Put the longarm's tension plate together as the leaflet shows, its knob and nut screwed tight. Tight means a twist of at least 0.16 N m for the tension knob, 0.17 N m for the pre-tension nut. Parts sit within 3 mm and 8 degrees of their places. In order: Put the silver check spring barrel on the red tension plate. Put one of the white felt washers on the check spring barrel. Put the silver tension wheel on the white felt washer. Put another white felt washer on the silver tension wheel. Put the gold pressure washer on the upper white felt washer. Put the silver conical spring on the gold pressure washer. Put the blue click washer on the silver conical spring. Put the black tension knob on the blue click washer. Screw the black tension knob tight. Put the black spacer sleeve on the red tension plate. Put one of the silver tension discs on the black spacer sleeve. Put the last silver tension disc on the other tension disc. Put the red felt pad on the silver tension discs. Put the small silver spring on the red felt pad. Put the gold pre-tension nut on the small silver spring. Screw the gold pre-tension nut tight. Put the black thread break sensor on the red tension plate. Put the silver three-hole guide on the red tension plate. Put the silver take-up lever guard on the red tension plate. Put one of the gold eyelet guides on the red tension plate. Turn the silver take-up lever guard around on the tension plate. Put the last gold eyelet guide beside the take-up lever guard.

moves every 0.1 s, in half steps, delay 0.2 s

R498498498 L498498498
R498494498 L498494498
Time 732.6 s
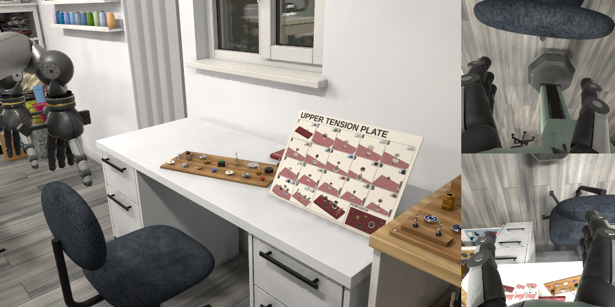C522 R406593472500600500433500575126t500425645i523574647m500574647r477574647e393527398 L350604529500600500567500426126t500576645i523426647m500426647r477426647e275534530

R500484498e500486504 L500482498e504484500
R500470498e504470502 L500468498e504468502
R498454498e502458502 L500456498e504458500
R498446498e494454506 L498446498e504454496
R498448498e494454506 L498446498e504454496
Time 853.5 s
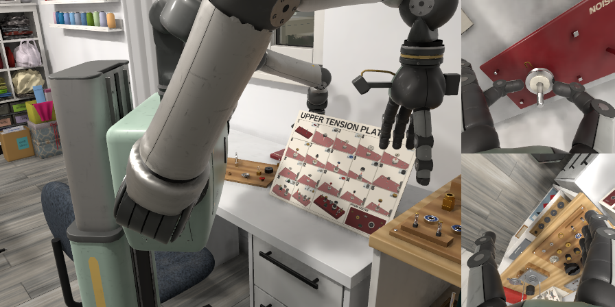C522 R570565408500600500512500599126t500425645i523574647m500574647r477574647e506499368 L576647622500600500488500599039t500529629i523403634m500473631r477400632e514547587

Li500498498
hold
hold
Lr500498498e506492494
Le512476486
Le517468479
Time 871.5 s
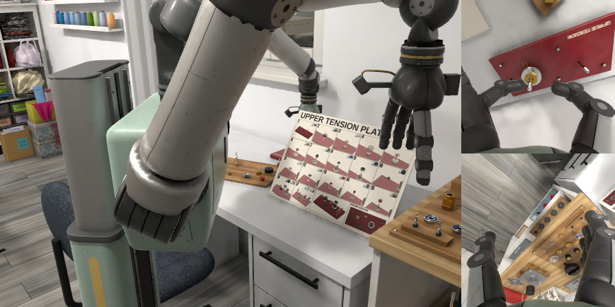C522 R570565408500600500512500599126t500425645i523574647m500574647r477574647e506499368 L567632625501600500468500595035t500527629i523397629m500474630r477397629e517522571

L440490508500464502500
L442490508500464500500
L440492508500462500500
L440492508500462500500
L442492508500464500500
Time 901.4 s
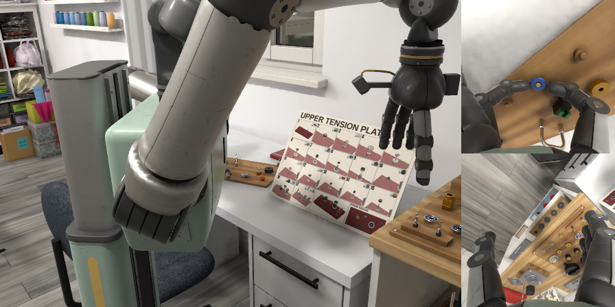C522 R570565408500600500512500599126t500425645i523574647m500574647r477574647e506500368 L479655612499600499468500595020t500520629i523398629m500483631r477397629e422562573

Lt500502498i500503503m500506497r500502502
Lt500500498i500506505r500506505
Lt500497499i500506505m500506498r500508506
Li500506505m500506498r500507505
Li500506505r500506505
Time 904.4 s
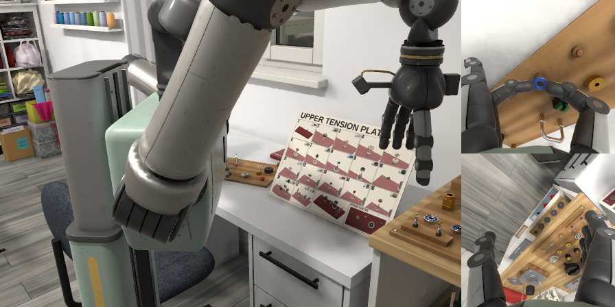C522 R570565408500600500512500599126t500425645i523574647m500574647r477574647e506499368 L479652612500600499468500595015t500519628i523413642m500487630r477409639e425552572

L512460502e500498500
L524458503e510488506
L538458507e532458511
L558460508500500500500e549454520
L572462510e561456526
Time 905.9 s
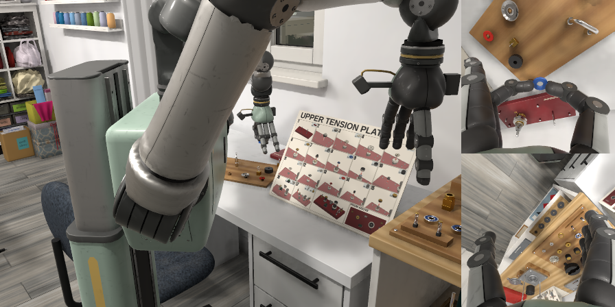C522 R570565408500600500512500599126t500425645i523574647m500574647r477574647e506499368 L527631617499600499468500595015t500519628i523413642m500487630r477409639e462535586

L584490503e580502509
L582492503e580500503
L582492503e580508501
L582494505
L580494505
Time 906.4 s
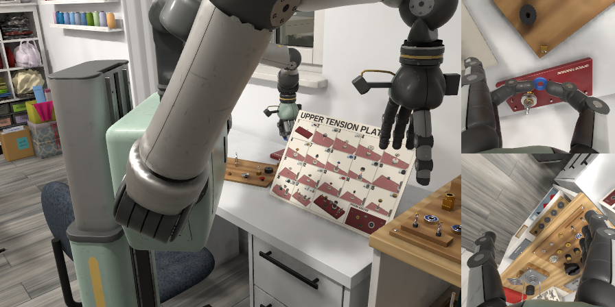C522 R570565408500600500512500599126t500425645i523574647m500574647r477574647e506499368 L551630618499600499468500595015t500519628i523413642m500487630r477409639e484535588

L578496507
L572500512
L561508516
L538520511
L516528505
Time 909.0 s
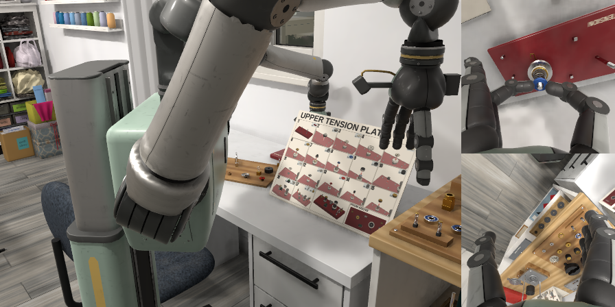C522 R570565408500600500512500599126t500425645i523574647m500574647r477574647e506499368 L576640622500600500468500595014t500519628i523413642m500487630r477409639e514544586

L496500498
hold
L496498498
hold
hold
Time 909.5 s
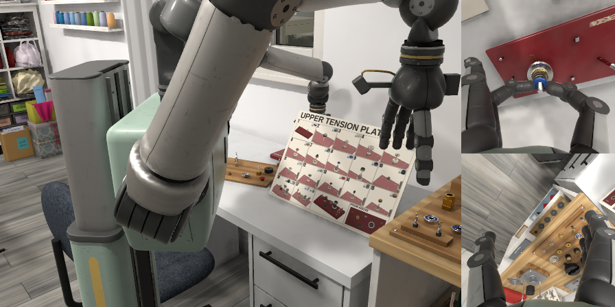C522 R570565408500600500512500599126t500425645i523574647m500574647r477574647e506499368 L576641622500600500468500595014t500519628i523413642m500487630r477409639e514544586

Lt500504507i500498499m500498505r500502501
Lt500521516i500499499m500478516r500506503
Lt500543518i500505502m500453518r500511505
Lt500549510i500511504m500445509r500511504
Lt500537502i500508504
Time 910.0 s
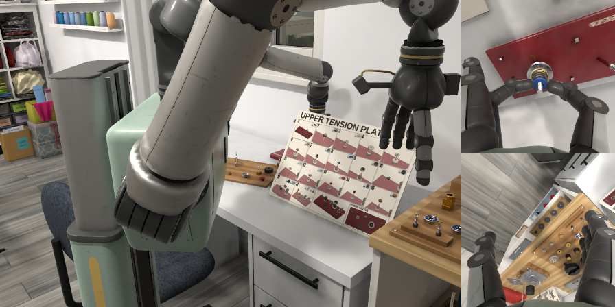C522 R570565408500600500512500599126t500425645i523574647m500574647r477574647e506499368 L576641622500600500468500595025t500525636i523413641m500482637r477414642e514544586

Lt500521497i500507502m500481497
Li500504501r500500499
Li500503501
L498496498t500500499i500502500m500502500r500502500
L498490498t500496499i500505500m500506500r500505500
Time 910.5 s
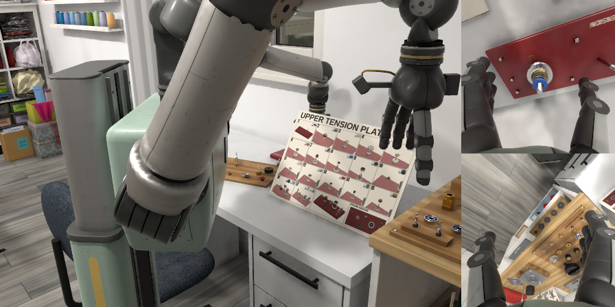C522 R570565408500600500512500599126t500425645i523574647m500574647r477574647e506499368 L576641622500600500468500595126t500573646i523426646m500427647r477426646e514544586

L498482500t500492500i500508500m500509500r500508500
L498468500t500490500i500510500m500510500r500510500
L494458498t500490500i500510500m500510500r500510500
L486454494502496500500t500492500i500510500m500510500r500510500
L472458491500492500500t500494500i500511500m500511500r500511500
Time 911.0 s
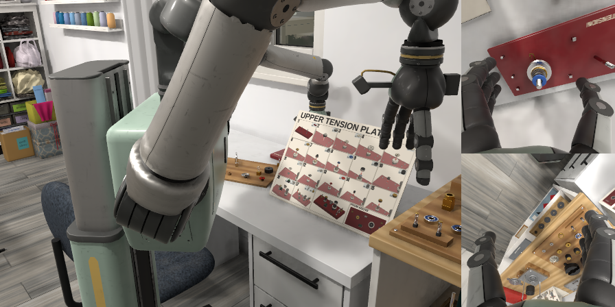C522 R570565408500600500512500599126t500425645i523574647m500574647r477574647e506499368 L576638623500600500468500595113t500567645i523435647m500437647r477435647e514543586

L450470488500484500500t500494500i500511500m500511500r500511500e448484512
L429486482500478500500t500494499i500511500m500511500r500511500e428480512
L421494479500474500500t500493499i500511500m500511500r500511500e422474505
L417496477500472500500t500492499i500511500m500511500r500512500e424476501
L417494475500472502500t500491500i500512500m500511500r500512500
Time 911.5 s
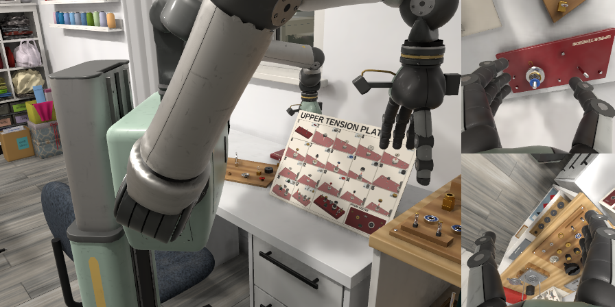C522 R570565408500600500512500599126t500425645i523574647m500574647r477574647e506499368 L566630620500600500457500590086t500556646i523451647m500453647r477451647e501537587

L417498473500474502500t500490500i500505500m500505500r500505500
L421504469500476500500t500490500i500505500m500504500r500505500
L427510466498476500500t500490500i500503500
L431516460498476500500t500490500i500503500
L437522460500478500500t500497500i500503500m500503500r500503500
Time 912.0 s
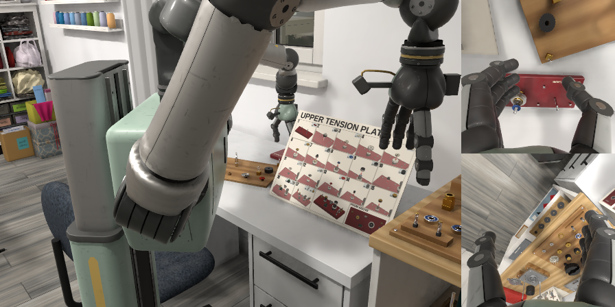C522 R570565408500600500512500599126t500425645i523574647m500574647r477574647e506499368 L545630614500600501436500577062t500545645i523464647m500465647r477464647e479532587

L451532468500484502500i500501500m500501500r500501500
L469542479500490502500t500498500
L484546491t500496499i500502499m500502499r500502499
L494540496t500491499i500504499m500504499r500504499
L498530498t500498500i500499500m500499500r500499500
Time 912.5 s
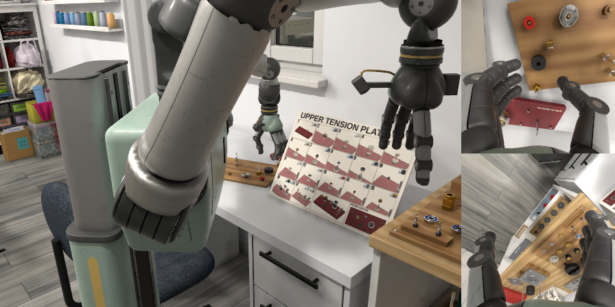C522 R570565408500600500512500599126t500425645i523574647m500574647r477574647e506500368 L530638605500600500424499565053t500538645i523467647m500467647r477467647e466533586

L500518500
L498508498
Li500499500
L498498500500500498500
hold
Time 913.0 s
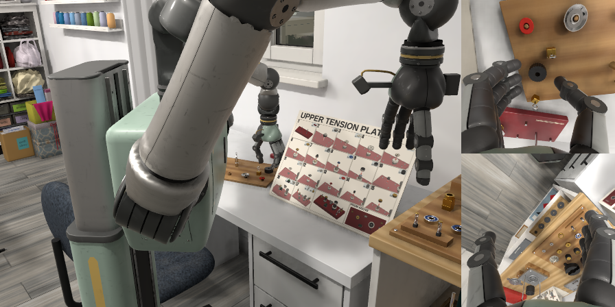C522 R570565408500600500512500599126t500425645i523574647m500574647r477574647e506500368 L530646605499600500424499564049t500534645i523467646m500467647r477468647e467536588

hold
L500500498
L500506498
L500512500
L500516500
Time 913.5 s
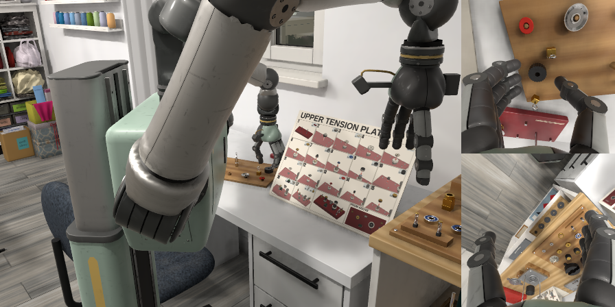C522 R570565408500600500512500599126t500425645i523574647m500574647r477574647e506499368 L530646605500600500424500564050t500534645i523467646m500467647r477467647e467536588

L500520500
L500520498
L500514498
L498508500
hold
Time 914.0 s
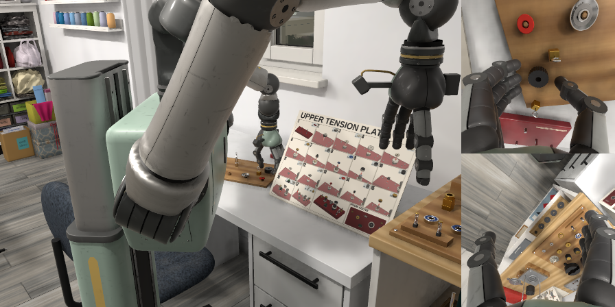C522 R570565408500600500512500599126t500425645i523574647m500574647r477574647e506500368 L530651605500600500424500564050t500534645i523467646m500467647r477467647e469539589

hold
L498498498
hold
Lt500498500i500501500m500502500r500502500
Lt500495500i500505500m500505500r500505500
Lt500492500i500508500m500509500r500508500
L498498498t500489500i500511500m500511500r500510500
Lt500498500i500501500m500501500r500501500
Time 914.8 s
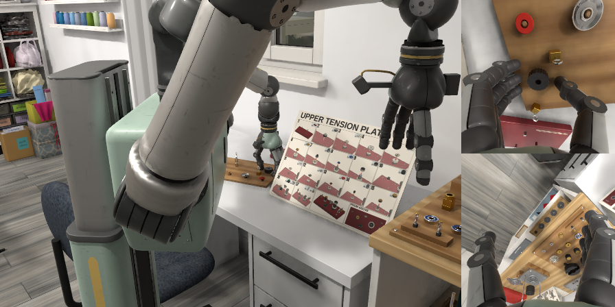C522 R570565408500600500512500599126t500425645i523574647m500574647r477574647e506500368 L530652605500600500424500564046t500533645i523468646m500469647r477469647e469539589

Lt500495499i500502500m500502500r500502500
Lt500499500i500501500m500502500r500502500
Lt500495500i500505500m500505500r500505500
Li500505500m500505500r500505500
Lt500499500i500501500m500501500r500501500
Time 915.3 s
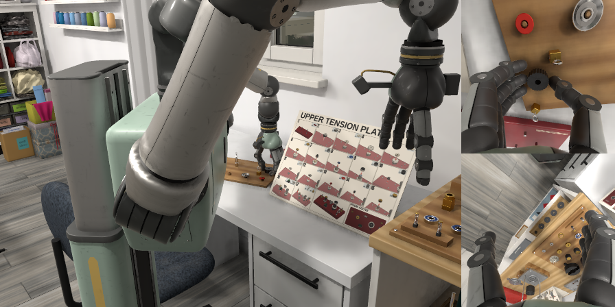C522 R570565408500600500512500599126t500425645i523574647m500574647r477574647e506500368 L530652605500600500424500564031t500525645i523476646m500477647r477477647e469539589

Lt500495498i500501499m500504498r500501499
Lt500490497i500503499m500506498r500503499
Lt500488496i500504499m500508498r500505499
Lm500509498r500504499
Lt500490497i500504499m500512497r500504499
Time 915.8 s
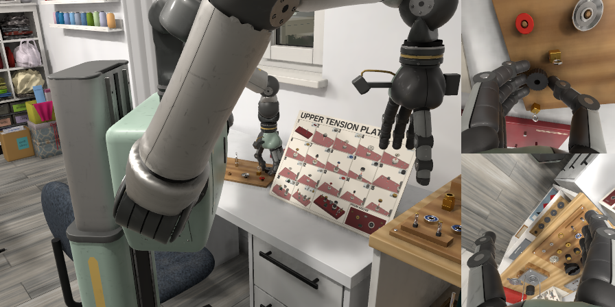C522 R570565408500600500512500599126t500425645i523574647m500574647r477574647e506500368 L530652605500600500424500564027t500521644i523480646m500477647r477481646e469539589

Lm500513496r500503499
Lm500514496
Li500502500r500502500
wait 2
Lt500493498i500499500m500511497r500499500
Lt500494498
Lt500495499m500510498
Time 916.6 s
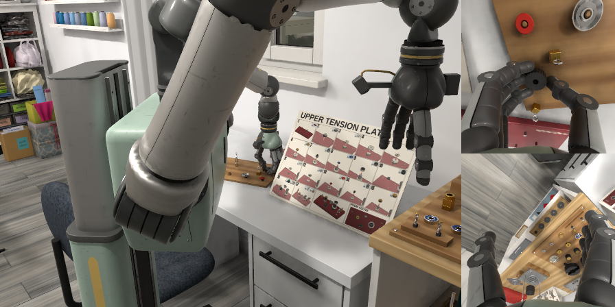C522 R570565408500600500512500599126t500425645i523574647m500574647r477574647e506500368 L530652605500600500424500564026t500520644i523486645m500476647r477487645e469539589

Li500499501r500499501
Lm500512497
hold
L498496498m500510498
L498492498t500495499i500499500m500509498r500499500
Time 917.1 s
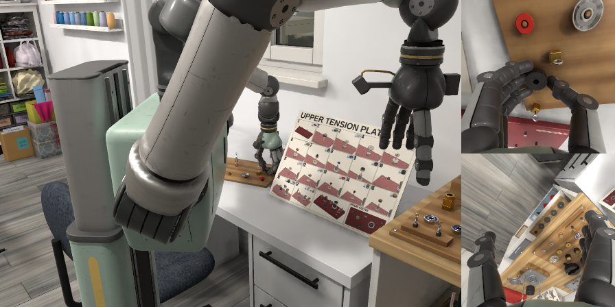C522 R570565408500600500512500599126t500425645i523574647m500574647r477574647e506500368 L530652605500600500424500565027t500521645i523484646m500476647r477485646e469539589

L498488498t500496499
L498484498t500497499i500498500m500508498r500498500
L498486500t500498499
L500490500
Lt500496499m500510497
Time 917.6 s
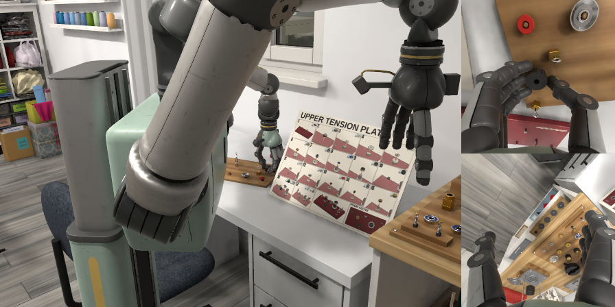C522 R570565408500600500512500599126t500425645i523574647m500574647r477574647e506500368 L530650605500600500424500564028t500521645i523483646m500476648r477484646e469538589

Lt500492498i500502500m500510497r500502500
L498498498t500490497i500503499m500511497r500503499
hold
L498496498t500492498i500501500m500509498r500501500
L498490498t500494498i500499500r500499500
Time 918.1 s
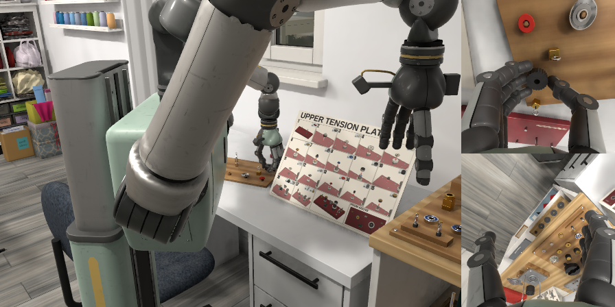C522 R570565408500600500512500599126t500425645i523574647m500574647r477574647e506500368 L530649605500600500424500564027t500521645i523484645m500477647r477485645e469538589

L498480498500498500500t500495499
L498468500500496500500t500497499i500498500m500508497r500498500
L498460502500494500500r500498501
L504456506500488500500t500497499i500499501m500508498
L510458510500482500500t500494498m500510497r500501500
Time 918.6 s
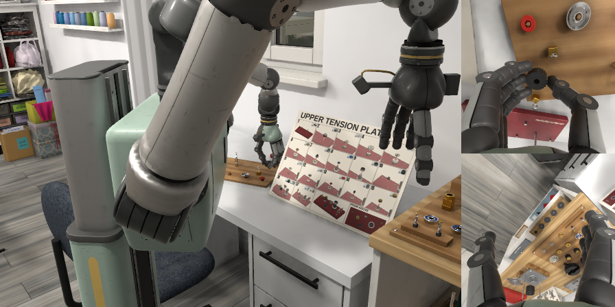C522 R570565408500600500512500599126t500425645i523574647m500574647r477574647e506500368 L530645605500600500422500563027t500522645i523483645m500477647r477484645e467536588

L521464517500474500500t500492498i500502500
L527472521500466500500
L527476523500462500500t500493498
L525476525500462500500t500494499i500500499m500509498
L525474525500464500500t500496499i500499500m500508498r500499500e530504507
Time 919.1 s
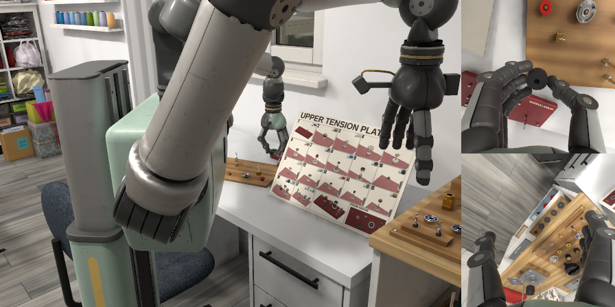C522 R570565408500600500512500599126t500425645i523574647m500574647r477574647e506500368 L536635610500600500410500543027t500521645i523484646m500477647r477484646e469535587

L527474525500464500500e538490499
L529474525500464500500t500497499i500498501e540492499
L531474523502464500500e540492499
L531476523502462500500m500507498e542490497
L531480519500464500500m500508498e540494499
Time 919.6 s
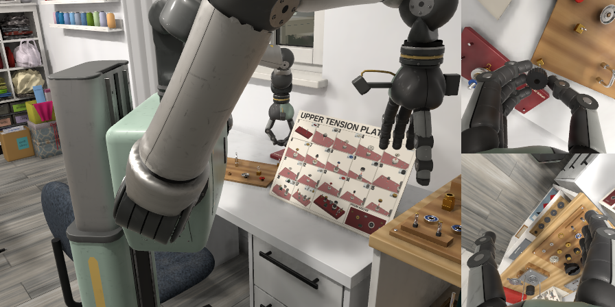C522 R570565408500600500512500599126t500425645i523574647m500574647r477574647e506500368 L544629617500600500400500509028t500522645i523483646m500477647r477484646e477535588

L532486513500464498500t500496499e542494497
L534490509502462498500t500495499m500509498e540496497
L534494505502464500500e538508501
L534494503500464500500m500508498e542506499
L536498503500464498500e544500494
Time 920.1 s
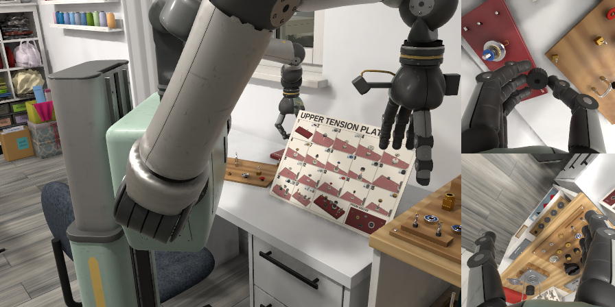C522 R570565408500600500512500599126t500425645i523574647m500574647r477574647e506499368 L553625622500600500403500474027t500522645i523482646m500477647r477483646e488533587

L538498503500462498500t500496499m500507498e544506494
L536500501500462500500r500499500e542514499
L536500501500464500500t500497499m500506498
L536500501502464498500
L538502499502464498500
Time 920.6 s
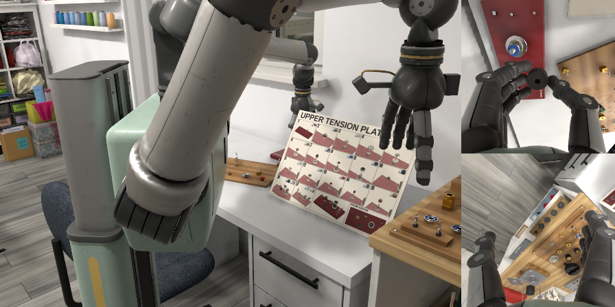C522 R570565408500600500512500599126t500425645i523574647m500574647r477574647e506500368 L564625622499600500418499442027t500522646i523482646m500477647r477483646e499534586

L536500499500464500500t500495498m500507498
L534500501500464500500t500494498m500508498r500501500
L526506501500466498500t500493498i500501500
L514514500500470498500t500493498m500509498r500502500
L506516500500474500500
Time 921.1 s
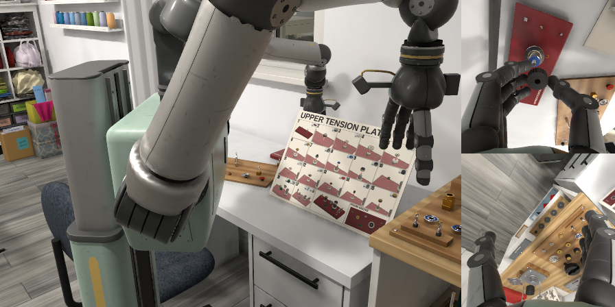C522 R570565408500600500512500599126t500425645i523574647m500574647r477574647e506499368 L574627623500600500442500418027t500522645i523482646m500478647r477483646e510538585

L502516500500480500500m500508498
L498512498502486498500t500495499r500499500
L496508496502492498500t500496499i500499500m500507498
L496502496500496500500t500497499
hold
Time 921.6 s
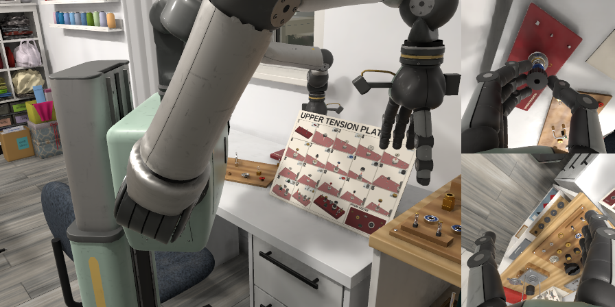C522 R570565408500600500512500599126t500425645i523574647m500574647r477574647e506499368 L576631623500600500460500408027t500522645i523483646m500477647r477484646e512542586

Lr500499500
Lt500496499m500508498
Lt500494498i500501500r500501500
L498498498
Lt500493498m500508498
L500502498
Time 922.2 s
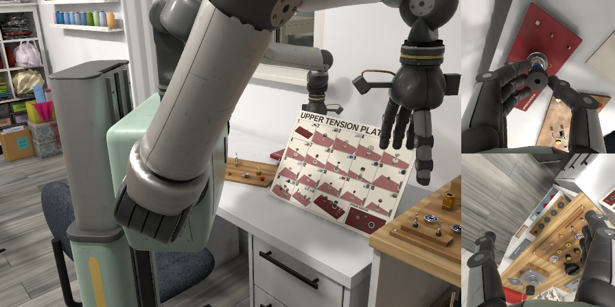C522 R570565408500600500512500599126t500425645i523574647m500574647r477574647e506499368 L576632623500600500461500408027t500522645i523482646m500477647r477483646e512542586

L500504500t500494499
L498504498t500495499m500508498
Lt500496499i500499500m500507498r500499500
Lt500497499
Lm500506498r500498500
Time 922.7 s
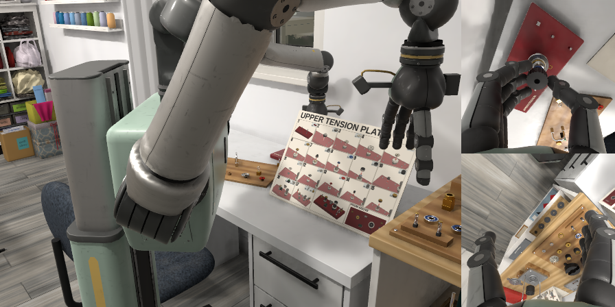C522 R570565408500600500512500599126t500425645i523574647m500574647r477574647e506499368 L576633623500600500461500408027t500522645i523483646m500477647r477484646e513543586

L498498498t500498499i500499500
Lt500496499m500507498
Lt500494498i500501500m500508498r500501500
Lt500491497i500502499m500509498r500503500
hold
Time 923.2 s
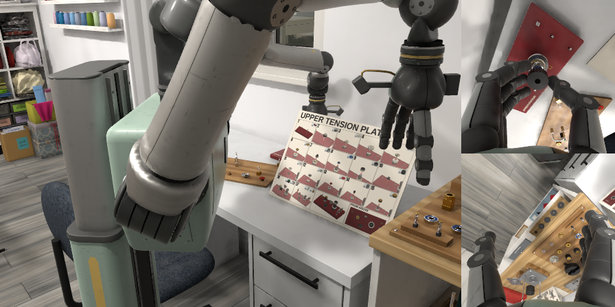C522 R570565408500600500512500599126t500425645i523574647m500574647r477574647e506499368 L576633623500600500461500408028t500523645i523482646m500478647r477482646e513543586

L498500498
Lt500493498
L498500498t500494499m500509498
L498500498t500495499r500499500
Li500499501m500508498
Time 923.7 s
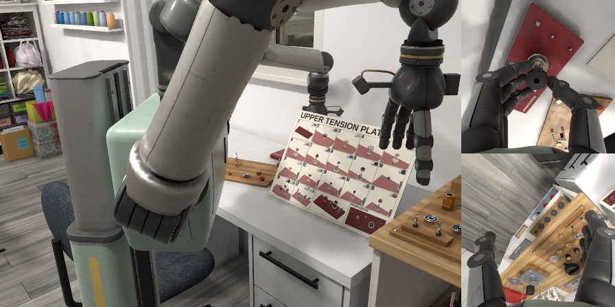C522 R570565408500600500512500599126t500425645i523574647m500574647r477574647e506499368 L576633623500600500461500408027t500521645i523483645m500477648r477485646e513543586

Lt500496499r500498500
Lt500497499m500507498
Lt500498499i500499500
Lr500499500
L496496498t500497499
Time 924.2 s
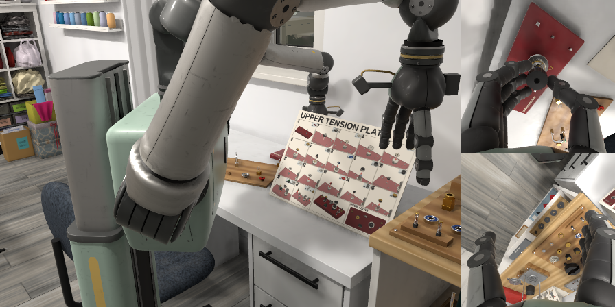C522 R570565408500600500512500599126t500425645i523574647m500574647r477574647e506499368 L576634623500600500461500408027t500522645i523482646m500477648r477484646e513543586

Lt500494498i500501500m500508498r500501500
Lt500491497i500502499m500509497r500502499
Lm500510497
Lr500502500
Li500501500
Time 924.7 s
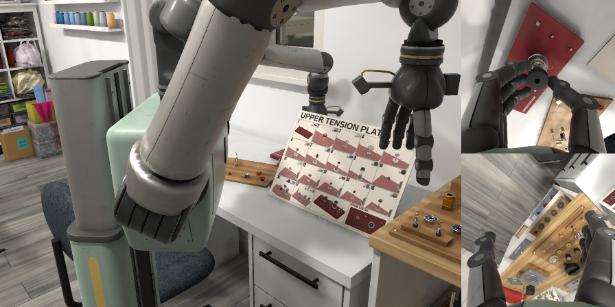C522 R570565408500600500512500599126t500425645i523574647m500574647r477574647e506499368 L576634623500600500461500408027t500522645i523483646m500477647r477484646e512543586

L498498498500502500500t500492498i500501500m500511497
L496498498500516500500
L496498498500530500500t500493498m500509497
L498498498500536500500t500494498i500499500r500499500
L498498498500536500500t500495499m500508498
